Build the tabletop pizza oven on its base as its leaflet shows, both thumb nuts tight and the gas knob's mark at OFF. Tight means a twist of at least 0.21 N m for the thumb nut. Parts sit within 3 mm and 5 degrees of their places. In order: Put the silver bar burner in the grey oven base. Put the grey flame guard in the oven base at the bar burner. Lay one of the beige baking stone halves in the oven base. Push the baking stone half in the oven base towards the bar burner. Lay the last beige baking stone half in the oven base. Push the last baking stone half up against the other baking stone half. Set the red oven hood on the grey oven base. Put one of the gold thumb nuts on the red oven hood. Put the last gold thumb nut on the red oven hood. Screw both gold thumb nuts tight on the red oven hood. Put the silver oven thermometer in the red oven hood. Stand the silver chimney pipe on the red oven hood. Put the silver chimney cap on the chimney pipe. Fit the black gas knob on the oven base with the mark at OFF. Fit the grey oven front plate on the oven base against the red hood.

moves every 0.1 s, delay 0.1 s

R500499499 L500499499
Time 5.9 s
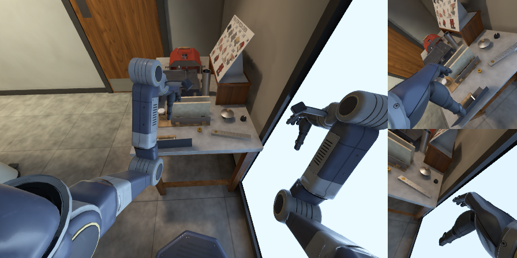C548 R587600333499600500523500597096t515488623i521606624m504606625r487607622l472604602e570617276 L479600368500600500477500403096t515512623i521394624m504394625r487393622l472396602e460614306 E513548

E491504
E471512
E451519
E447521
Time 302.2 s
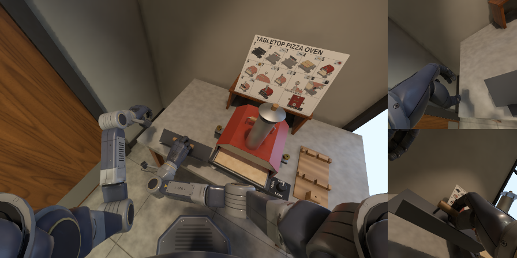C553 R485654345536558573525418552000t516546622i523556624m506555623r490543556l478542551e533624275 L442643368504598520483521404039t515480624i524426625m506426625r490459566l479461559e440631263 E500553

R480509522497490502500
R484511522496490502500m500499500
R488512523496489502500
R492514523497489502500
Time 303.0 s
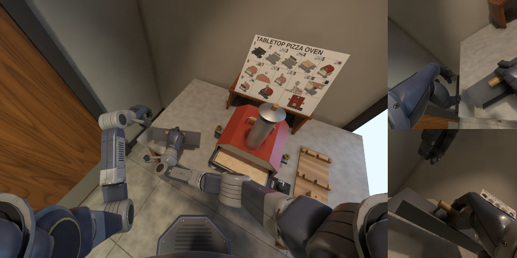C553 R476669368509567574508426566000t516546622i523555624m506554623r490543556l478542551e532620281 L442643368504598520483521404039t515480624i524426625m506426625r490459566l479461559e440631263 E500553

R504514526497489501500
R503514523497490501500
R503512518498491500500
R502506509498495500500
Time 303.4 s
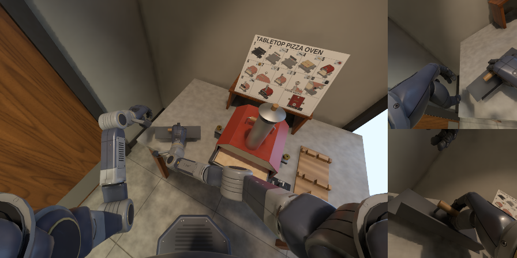C553 R476675378499569572498428569000t516546622i523555624m506554623r490543556l478542551e532618285 L441643368504598520483521404039t515480624i524426625m506426625r490459566l479461559e440631263 E500553

hold
hold
hold
R501498499
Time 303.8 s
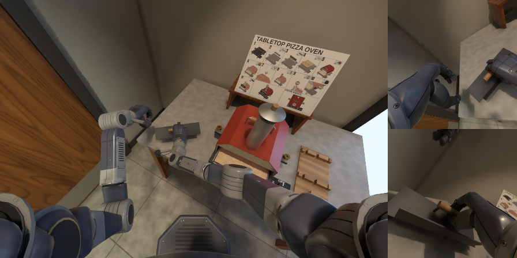C553 R476675378499570571499429570000t516546622i523555624m506554623r490543556l478542551e533617286 L441643368504598520483521404039t515480624i524426625m506426625r490459566l479461559e440631263 E500553

hold
hold
L502498499
hold
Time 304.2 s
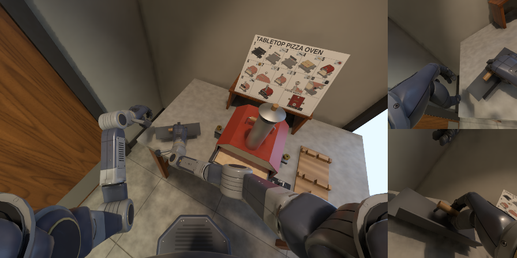C553 R476675378499570571499429570000t516546622i523555624m506554623r490543556l478542551e532617286 L442643368504598520483521404039t515480624i524426625m506426625r490459566l479461559e440631263 E500553

hold
hold
R503503501
R505508504
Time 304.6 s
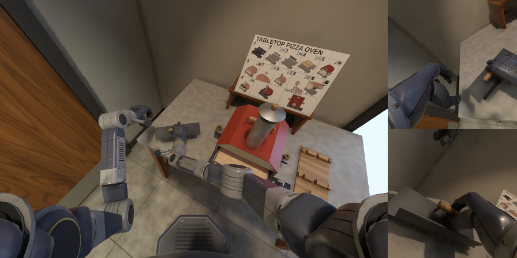C553 R477677379499570571499429570000t516546622i523555624m506554623r490543556l478542551e532617286 L442643368504598520483521404039t515480624i524426625m506426625r490459566l479461559e440631263 E500553

R504508503
R503506500
R502503497
R502501493
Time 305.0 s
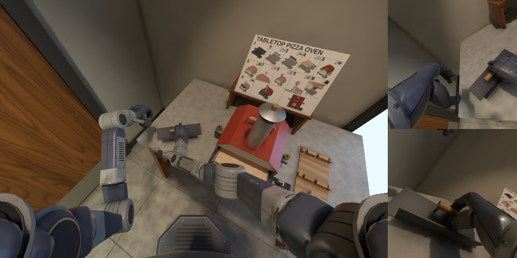C553 R478680379499570572499428570000t516546622i523555624m506554623r490543556l478542551e527615285 L442643368504598520483521404039t515480624i524426625m506426625r490459566l479461559e440631263 E500553

R502500490
R503500489i499497499
R503500488
R503500489
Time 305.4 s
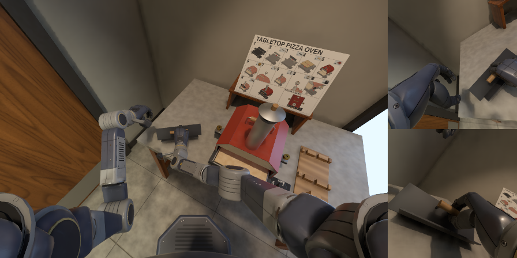C553 R478680375499570571499429570000t516547622i523556624m506554623r490543556l478542551e532618284 L442643368504598520483521404039t515480624i524426625m506426625r490459566l479461559e440631263 E500553

R503501489
R502501489
R502503489
R502503490
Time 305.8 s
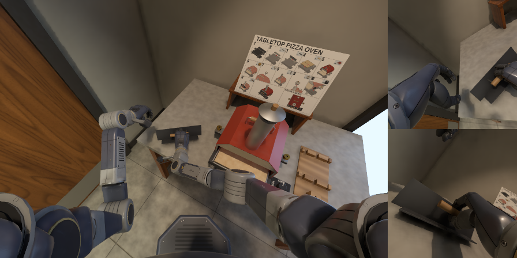C553 R479681370499570571499429570000t516547622i523556624m506554623r490543556l478542551e535621282 L442643368504598520483521404039t515480624i524426625m506426625r490459566l479461559e440631263 E500553

R502504490
R501504491
R501503493
R501502495
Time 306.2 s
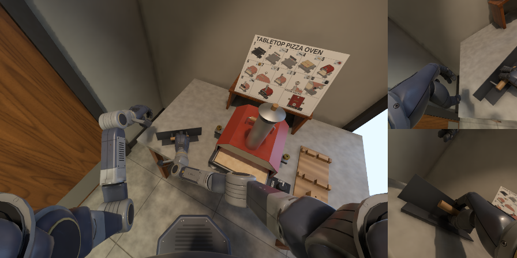C553 R479683367499570571499429570000t516547622i523556624m506554623r490543556l478542551e536622281 L442643368504598520483521404039t515480624i524426625m506426625r490459566l479461559e440631263 E500553

R500498500
hold
hold
hold
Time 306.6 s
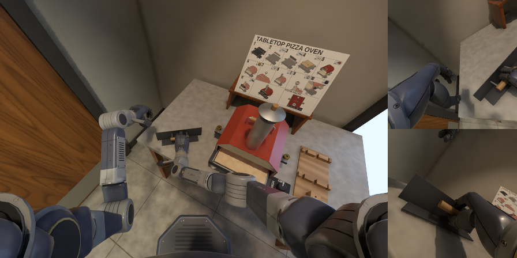C553 R479683368499570571499429570000t516547622i523556624m506554623r490543556l478542551e536622281 L442643368504598520483521404039t515480624i524426625m506426625r490459566l479461559e440631263 E500553

hold
R501498499t501506498m500499500
R501497498t500497500i500502500m500504501r500498502l500500501
R501497497t499485502i501509501m500511502r500498506l501498505
R501497496t499479502i501512501m500514502r500497507l501497506
R500495496t499480502i501511501r500499508l501498506
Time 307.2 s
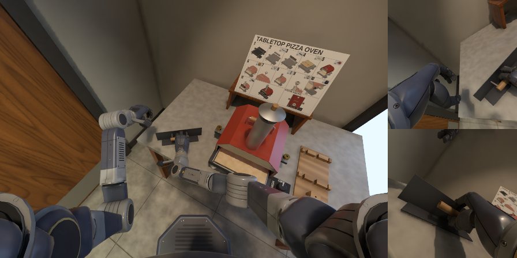C553 R479682367499570571499429570014t515534624i524564625m506564625r490541561l479540555e537622280 L442643368504598520483521404039t515480624i524426625m506426625r490459566l479461559e440631263 E500553

R501494495t500489500i500506500
R501491494t500497500r500500502
R501488491r500500501l500500501
R501486488l500500501
